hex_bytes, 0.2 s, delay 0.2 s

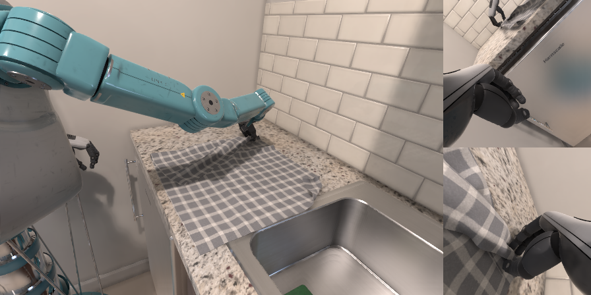R 134 395 880, 33 91 25, -53 -4 85, 20, tips 15 27 124, 21 62 126, 5 62 125. L -454 463 721, 16 98 7, -90 18 -41, 10, tips 15 -34 124, 21 -59 125, 4 -60 125. Camera 1324, 2 46 89, 100 -5 0

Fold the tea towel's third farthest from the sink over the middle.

800800800800800800F0A80181C8018007D68028007D9801800800800800800800E57800800800800800800800800800
